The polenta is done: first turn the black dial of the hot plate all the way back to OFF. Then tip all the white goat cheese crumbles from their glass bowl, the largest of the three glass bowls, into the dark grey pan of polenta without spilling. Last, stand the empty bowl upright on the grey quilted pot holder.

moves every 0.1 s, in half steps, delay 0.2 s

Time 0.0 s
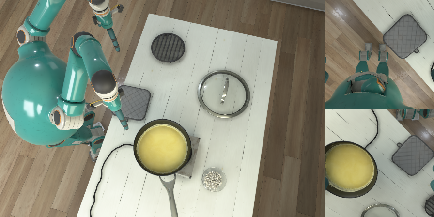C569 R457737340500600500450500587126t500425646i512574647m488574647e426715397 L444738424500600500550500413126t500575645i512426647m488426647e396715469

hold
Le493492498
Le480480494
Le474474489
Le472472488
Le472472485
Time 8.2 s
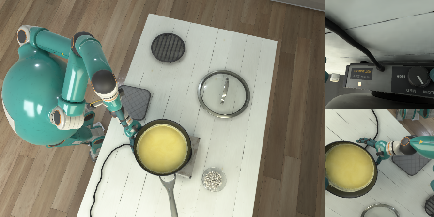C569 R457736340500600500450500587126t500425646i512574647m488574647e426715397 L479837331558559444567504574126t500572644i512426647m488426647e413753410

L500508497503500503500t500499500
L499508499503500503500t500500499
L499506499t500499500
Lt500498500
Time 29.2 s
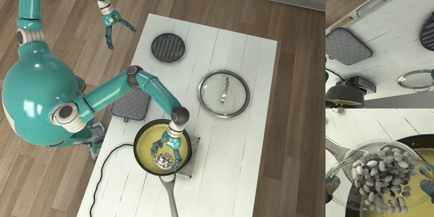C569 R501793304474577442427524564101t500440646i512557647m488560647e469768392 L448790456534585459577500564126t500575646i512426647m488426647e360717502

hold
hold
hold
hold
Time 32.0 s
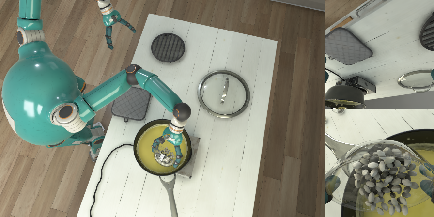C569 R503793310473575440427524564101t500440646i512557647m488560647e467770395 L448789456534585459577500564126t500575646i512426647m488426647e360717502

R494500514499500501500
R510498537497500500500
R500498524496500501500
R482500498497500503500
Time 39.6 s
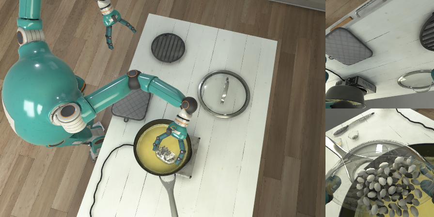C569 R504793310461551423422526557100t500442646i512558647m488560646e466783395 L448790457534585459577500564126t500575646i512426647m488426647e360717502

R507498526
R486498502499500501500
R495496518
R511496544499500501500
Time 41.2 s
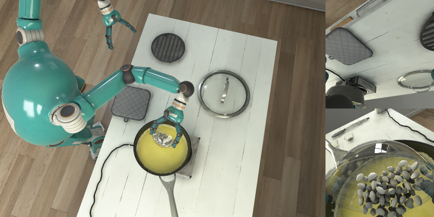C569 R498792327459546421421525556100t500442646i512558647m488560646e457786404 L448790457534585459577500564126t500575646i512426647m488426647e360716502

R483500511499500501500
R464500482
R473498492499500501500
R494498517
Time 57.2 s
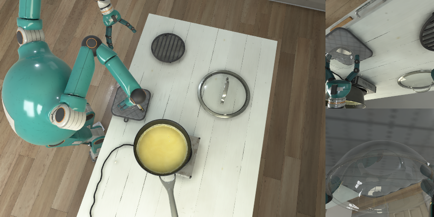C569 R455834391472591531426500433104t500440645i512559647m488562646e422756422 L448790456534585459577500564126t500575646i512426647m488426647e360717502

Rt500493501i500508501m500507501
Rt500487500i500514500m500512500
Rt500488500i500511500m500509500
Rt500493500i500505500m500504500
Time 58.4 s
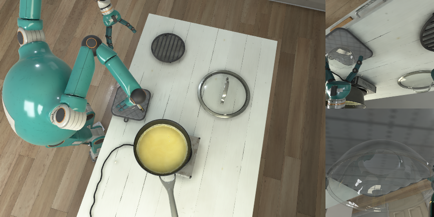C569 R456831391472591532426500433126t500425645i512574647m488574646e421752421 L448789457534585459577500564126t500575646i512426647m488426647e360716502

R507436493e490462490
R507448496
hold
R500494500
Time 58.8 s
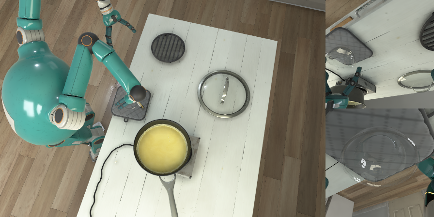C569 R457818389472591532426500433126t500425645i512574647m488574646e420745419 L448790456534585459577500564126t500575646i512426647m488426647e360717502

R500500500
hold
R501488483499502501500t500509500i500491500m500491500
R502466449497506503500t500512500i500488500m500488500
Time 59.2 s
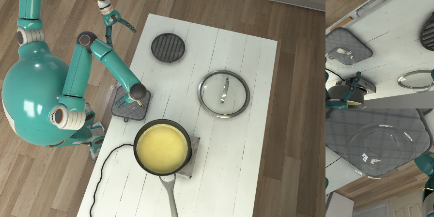C569 R457816389472591531426500433126t500425645i512574647m488574646e420744419 L448789456534585459577500564126t500575646i512426647m488426647e360717502

R503450424497510503500t500511500i500489500m500488500
R503448415494510503500t500508500i500489500m500489500
R499450411494510503500t500507500i500489500m500489500
R494452405494510503500t500506500i500489500m500489500
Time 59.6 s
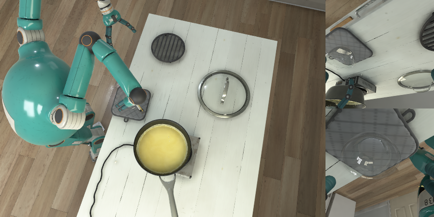C569 R458808377472591531422498437107t500437646i512562647m488562647e428737413 L448789456534585459577500564126t500575646i512426647m488426647e360717502

R487460398496510504500t500506500i500489500m500489500e551450440
R479470392494510505500t500506500i500489500m500489500e551452431
R473484391493510504500t500507500i500489500m500488500
R470498397494510503500t500508500i500489500m500488500
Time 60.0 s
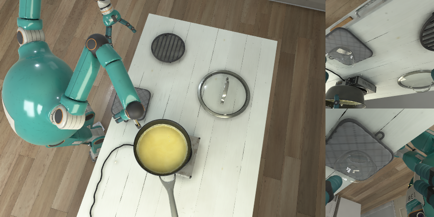C569 R456799355473591531417494444087t500445646i512548647m488549647e439726399 L448789457534585459577500564126t500575646i512426647m488426647e360717502

R466510401494510503500t500509500i500488500m500488500
R460526404493510504500t500509500i500488500m500488500
R460542409493510504500t500509500i500488500m500488500
R465556415494510503500t500509500i500487500m500488500
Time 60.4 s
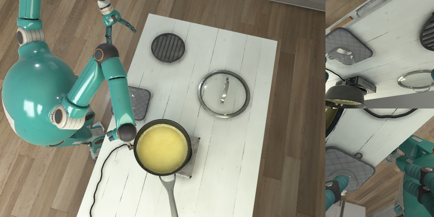C569 R449799333474592530413491452064t500454646i512535647m488535647e451721382 L448789457534585459577500564126t500575646i512426647m488426647e360717502

R472568425493510504500t500511500i500489500m500489500
R480580437493510504500t500512500i500494500m500494500
R488586451494508503500t500513500i500496500m500496500
R500584467494508503500t500513500
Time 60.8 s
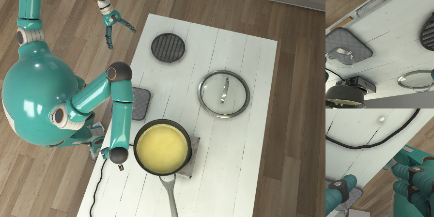C569 R442812315473592529410486459039t500466646i512521647m488521647e465726363 L448789456534585459577500564126t500575646i512426647m488426647e360717502

R506572480494508503500t500503499i500496499m500496499
R508556488496506501500t500504500i500499500m500499500
R505536493t500503500
R502516496i500501500m500501500
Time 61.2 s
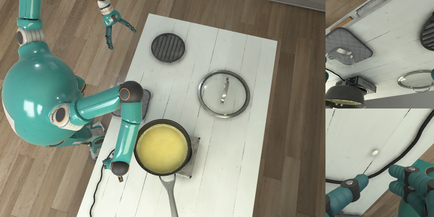C569 R441829309473592527408483465024t500477646i512518647m488518647e472734352 L448790456534585459577500564126t500575646i512426647m488426647e360717502

hold
hold
R495516507
R490532512
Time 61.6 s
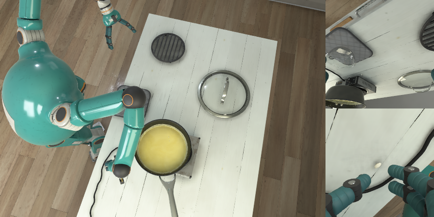C569 R442833308473592527408483466021t500480646i512518647m488518647e472735351 L448789456534585459577500564126t500575646i512426647m488426647e360717502

R488534514
R491526511
R494518508
R498512504
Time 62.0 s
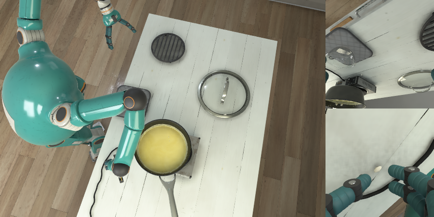C569 R440839310473592527408483466021t500481646i512519647m488519647e473737349 L448790456534585459577500564126t500575646i512426647m488426647e360717502

R500506503
Rt500499500
hold
hold
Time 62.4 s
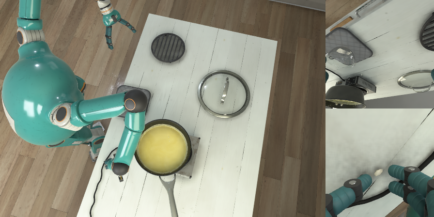C569 R440840311473593527407483466020t500482645i512519647m488519647e474737348 L448789457534585459577500564126t500575646i512426647m488426647e360717502

R501500501t500504500i500495500m500495500
R501498501
R501498501t500504500i500495500m500495500
Rt500505500i500495500m500495500
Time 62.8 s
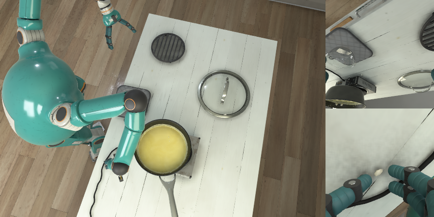C569 R440840311473592527407483466017t500483645i512517647m488517647e474737349 L448790456534585459577500564126t500575646i512426647m488426647e360717502

Ri500495500m500495500
Rt500504500i500495500m500495500
Rt500505500i500495500m500495500
Ri500495500m500495500
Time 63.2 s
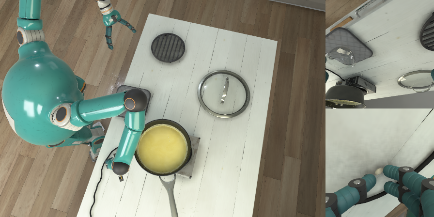C569 R440840311473592527408483466006t500488645i512511647m488511647e474737349 L448789456534585459577500564126t500575646i512426647m488426647e360717502

Rt500505500i500494500m500495500
Rt500505500i500494500m500495500
Rt500505500i500494500m500495500
Rt500505500m500495500
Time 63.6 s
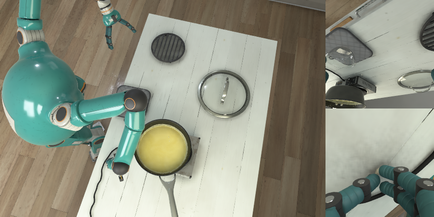C569 R440840311473592527408483466000t500493645i512506647m488505647e474737349 L448789456534585459577500564126t500575646i512426647m488426647e360717502

R500496500t500504498i500496498m500496498
R501490499t500507497i500493497m500493497
R501486499t500507497m500493497
R500482500t500507497
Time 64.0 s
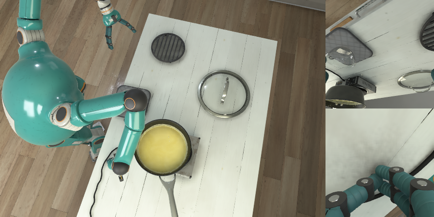C569 R440839311473592527408483466000t500495646i512502647m488503648e473736350 L448789456534585459577500564126t500575646i512426647m488426647e360717502

R499480499
R499480499
hold
R500496500t500499499i500502499m500501499
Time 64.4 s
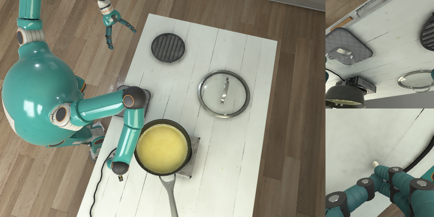C569 R440836311473593527408483466000t500496646i512502647m488503647e472734352 L448789456534585459577500564126t500575646i512426647m488426647e360717502

hold
hold
Rt500500501i500502500m500501500
Rt500491503i500511503m500510503
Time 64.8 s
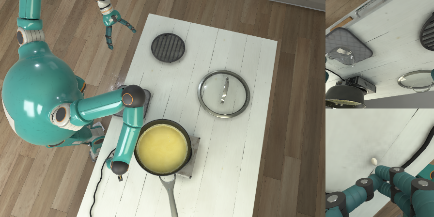C569 R440834311473592527408483466000t500495645i512503646m488504647e472734352 L448790456534585459577500564126t500575646i512426647m488426647e360717502

Rt500473508i500532507m500526506
Rt500447504i500554504m500551504
Rt500446499i500552499m500553499
Rt500458494i500536496m500539496
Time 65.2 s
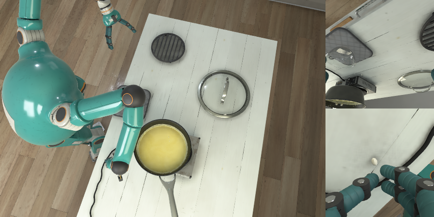C569 R440834311473592527408483466025t500479651i512522652m488520651e472734352 L448789456534585459577500564126t500575646i512426647m488426647e360717502

Rt500477494i500524494m500525494
Rt500488496m500514496
Rt500493497
Rt500502499i500499499m500499499
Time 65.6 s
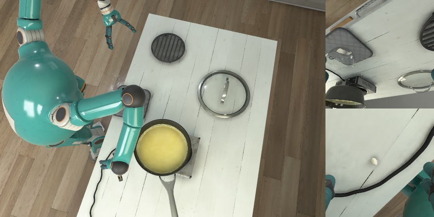C569 R440834311473592527408483466123t500429647i512569649m488568649e472734352 L448789456534585459577500564126t500575646i512426647m488426647e360717502

Rt500511499i500489499m500490499
Rt500512500m500489500
Rt500511499i500490499m500490499
Rt500508500i500489500m500490500
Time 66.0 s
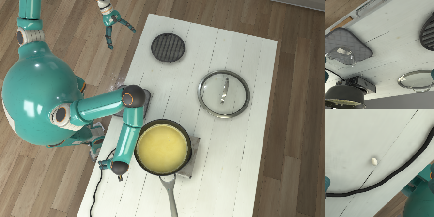C569 R440834311473592527408483466116t500433646i512565647m488565647e472734352 L448789456534585459577500564126t500575646i512426647m488426647e360717502

Rt500506500i500488500m500489500
Rt500505500i500488500m500489500
Rt500506500i500488498m500489500
Rt500507500i500488493m500489495
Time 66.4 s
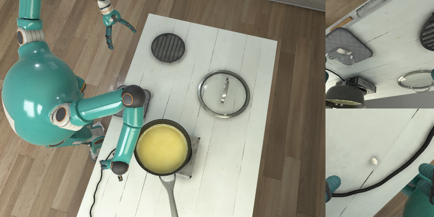C569 R440834311473592527408483466093t500443646i512552647m488553647e472734352 L448789456534585459577500564126t500575646i512426647m488426647e360717502

Rt500508500i500487487m500489490
Rt500509498i500488486m500487484
Rt500509495i500489491m500489488
Rt500509492i500490496m500489493
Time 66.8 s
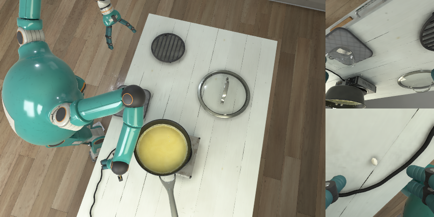C569 R440834311473592527408483466069t500451646i512535637m488538640e472734352 L448789456534585459577500564126t500575646i512426647m488426647e360717502

Rt500510489i500490499m500490498
Rt500512488i500494499m500489499
Rt500510492i500494500m500495500
Rt500507496i500496500m500496500
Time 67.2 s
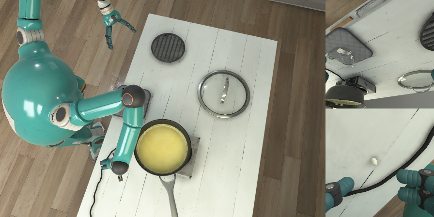C569 R440834311473592527408483466043t500464636i512524631m488525631e472734352 L448789456534585459577500564126t500575646i512426647m488426647e360717502

Rt500505499m500498500
Rt500505500
Rt500505500m500501500
Rt500504499i500498499m500499499
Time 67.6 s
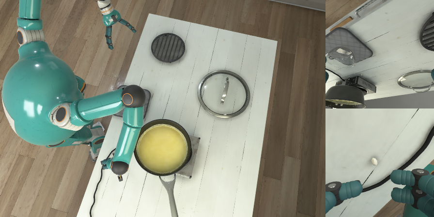C569 R440834311473592527408483466029t500473630i512519631m488519630e472734352 L448789456534585459577500564126t500575646i512426647m488426647e360717502

Rt500503500i500499500m500499500
Rt500501500
Rt500503499i500498499m500497499
Rt500501500i500500499m500499500
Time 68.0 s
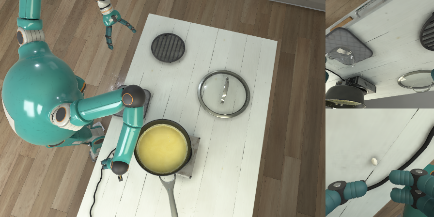C569 R440834311473592527408483466023t500478629i512518630m488519630e472734352 L448789456534585459577500564126t500575646i512426647m488426647e360717502

Rt500502500i500501500m500501500
Rm500501501
hold
hold
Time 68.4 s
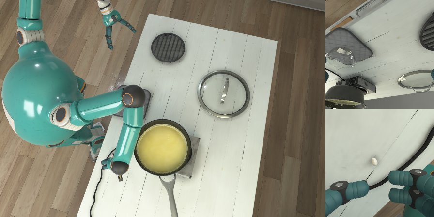C569 R440834311473592527408483466021t500480629i512518630m488518630e472734352 L448789456534585459577500564126t500575646i512426647m488426647e360717502

R500506500
R500510500
R499514501
R499514501
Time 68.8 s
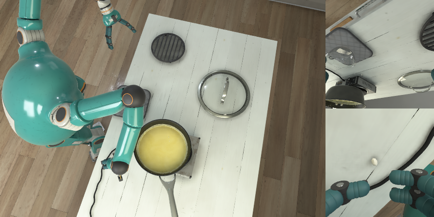C569 R440835311473592527408483466021t500480629i512518630m488518631e472735351 L448789457534585459577500564126t500575646i512426647m488426647e360717502

hold
hold
hold
R500516503
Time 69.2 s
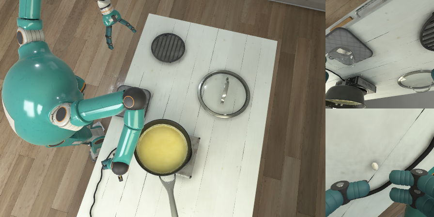C569 R440837311473592527408483466021t500480629i512518630m488518631e473736350 L448789456534585459577500564126t500575646i512426647m488426647e360717502

R498530507
R495532507
R497526506
R498516504
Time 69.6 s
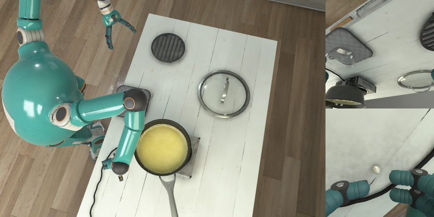C569 R439842312473592527408483466021t500480629i512518630m488518631e474738348 L448790456534585459577500564126t500575646i512426647m488426647e360717502

R500510503
hold
hold
hold
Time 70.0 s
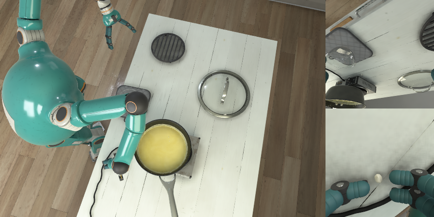C569 R439845313473592527408483466021t500481629i512518630m488518631e474739347 L448789457534585459577500564126t500575646i512426647m488426647e360717502

Rt500504501i500495500m500495500
hold
Rt500504501i500495500m500495500
Rt500503501i500495500m500495500
